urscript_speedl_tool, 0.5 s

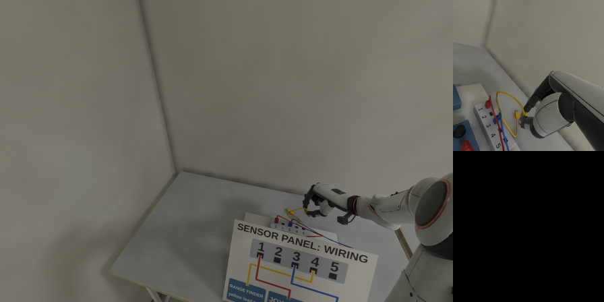R 350 667 513, -23 95 20, -27 -26 93, 3, tips 22 48 176, 23 80 178, 9 64 89, -15 61 80, -31 59 72. Base. Camera 815, 0 58 82, 100 0 0

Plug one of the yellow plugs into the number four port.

speedl(in_tool([0.021, 0.001, 0.045, 0.24, 0.74, -0.64]), a=5)
rq_move(255)
set_thumb([0.002, 0.004, 0.000])
set_index([0.000, -0.003, -0.001])
set_middle([0.000, 0.000, 0.000])
set_ring([0.000, 0.000, 0.000])
set_little([0.000, 0.000, 0.000])
set_base([0.000, 0.000, 0.000])
